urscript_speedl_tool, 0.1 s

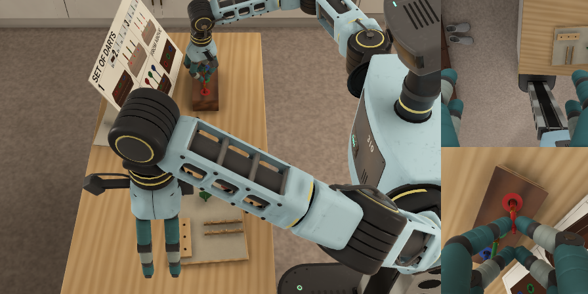R -68 1078 1164, -4 100 8, -88 0 -47, 1, tips 18 -9 131, 19 8 131, -19 6 131, -19 -6 131. L -90 669 395, 0 100 0, -3 0 100, 112, tips 19 66 131, 19 -66 131, -19 -66 131, -19 66 131. Base. Camera 1194, -1 78 63, 100 1 0

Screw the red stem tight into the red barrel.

speedl(in_tool([0.000, 0.000, 0.000, 0.00, 0.00, 0.00]), a=5) # right
rq_move(252) # right
set_thumb([0.000, -0.021, 0.005]) # right
set_index([0.000, 0.031, 0.010]) # right
set_middle([0.000, 0.031, 0.010]) # right
set_ring([0.000, -0.030, 0.010]) # right
speedl(in_tool([0.000, 0.000, 0.000, 0.00, 0.00, 0.00]), a=5) # left
rq_move(0) # left
set_thumb([0.000, 0.000, 0.000]) # left
set_index([0.000, 0.000, 0.000]) # left
set_middle([0.000, 0.000, 0.000]) # left
set_ring([0.000, 0.000, 0.000]) # left
set_base([0.000, 0.000, 0.00])
